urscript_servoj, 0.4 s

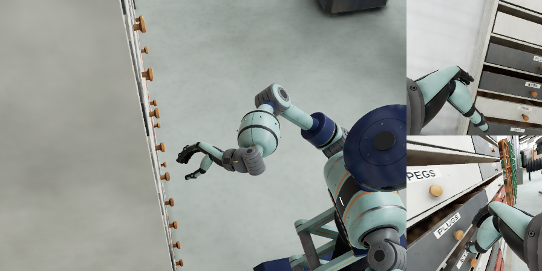R joints 136 11 -98 78 64 -106 145, 616 -67 1255, 81 8 -59, 20 -97 14, 46, tips 15 16 124, 21 77 125, 4 77 125, -12 78 122. L joints 46 45 7 126 61 -81 64, 524 272 1110, 48 -69 -54, -87 -31 -39, 96, tips 15 12 123, 21 -106 124, 4 -106 125, -13 -107 122. Torso joints 234. Camera 675 877 2524, -8 -64 -77, -98 18 -4
servoj([2.3759, 0.1842, -1.7026, 1.3657, 1.1223, -1.8473, 2.5298]) # right
rq_move(133) # right
set_thumb([0.015, 0.016, 0.124]) # right
set_index([0.021, 0.077, 0.125]) # right
set_middle([0.004, 0.077, 0.125]) # right
set_ring([-0.012, 0.078, 0.122]) # right
servoj([0.7952, 0.7882, 0.1198, 2.2002, 1.0707, -1.4087, 1.1109]) # left
rq_move(0) # left
set_thumb([0.015, 0.012, 0.123]) # left
set_index([0.021, -0.106, 0.124]) # left
set_middle([0.004, -0.106, 0.125]) # left
set_ring([-0.013, -0.107, 0.122]) # left
set_torso([0.234])

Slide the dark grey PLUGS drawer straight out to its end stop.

servoj([2.3610, 0.1742, -1.7083, 1.3393, 1.1097, -1.8311, 2.5213]) # right
rq_move(134) # right
set_thumb([0.015, 0.017, 0.124]) # right
servoj([0.7943, 0.7876, 0.1196, 2.1991, 1.0703, -1.4080, 1.1098]) # left
